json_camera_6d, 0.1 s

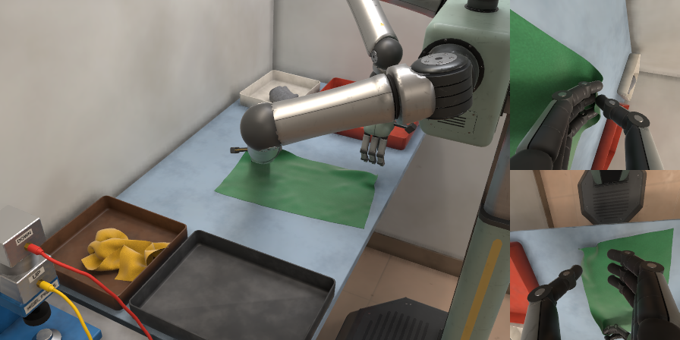R 343 -47 1488, 8 75 65, -47 60 -64, 38, tips 0 -28 145, 23 27 146, 0 27 146, -23 27 146. L 19 -66 1664, -5 -2 100, 1 -100 -2, 0, tips 0 10 143, 23 2 145, 0 -7 148, -23 0 145. Base. Camera 933, 0 -83 -56
{"right": {"position": [0.343, -0.047, 1.488], "rotation": [0.879, 0.258, -0.401, -0.471, 0.605, -0.642], "gripper": 0.038, "thumb": [0.000, -0.028, 0.145], "index": [0.023, 0.027, 0.146], "middle": [0.000, 0.027, 0.146], "ring": [-0.023, 0.027, 0.146]}, "left": {"position": [0.019, -0.066, 1.664], "rotation": [-0.999, -0.004, -0.047, 0.005, -1.000, -0.023], "gripper": 0.000, "thumb": [0.000, 0.010, 0.143], "index": [0.023, 0.002, 0.145], "middle": [0.000, -0.007, 0.148], "ring": [-0.023, 0.000, 0.145]}, "base": [0.000, 0.000, 0.000]}

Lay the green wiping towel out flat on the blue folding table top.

{"right": {"position": [0.343, -0.047, 1.488], "rotation": [0.879, 0.258, -0.402, -0.471, 0.604, -0.642], "gripper": 0.038, "thumb": [0.000, -0.029, 0.145], "index": [0.023, 0.027, 0.146], "middle": [0.000, 0.027, 0.146], "ring": [-0.023, 0.027, 0.146]}, "left": {"position": [0.018, -0.070, 1.668], "rotation": [-1.000, -0.023, -0.018, 0.024, -1.000, -0.006], "gripper": 0.000, "thumb": [0.000, 0.007, 0.142], "index": [0.023, 0.002, 0.145], "middle": [0.000, 0.000, 0.145], "ring": [-0.023, 0.000, 0.145]}, "base": [0.000, 0.000, 0.000]}
